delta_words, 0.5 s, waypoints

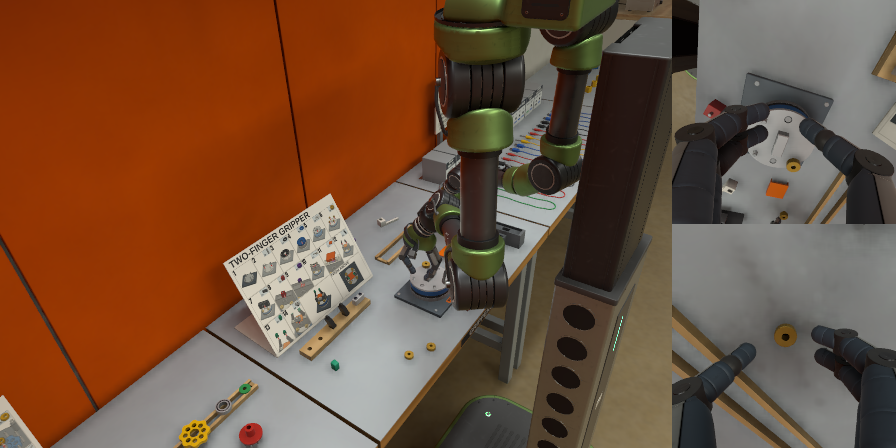R 290 1037 1488, 0 100 0, 35 0 -94, 51, tips 0 -34 146, 12 33 147, -12 35 147. L 143 940 1128, 1 100 0, -89 1 46, 27, tips 0 23 145, 12 -21 146, -12 -22 147. Base. Camera 1883, -6 56 83, 99 10 0

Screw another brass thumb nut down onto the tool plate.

R right 0 close 24t500511498i500491499m500490499 L left 41 up 39 near 149 tipnear 1 ccw 63t500500500i500500500 B500500500
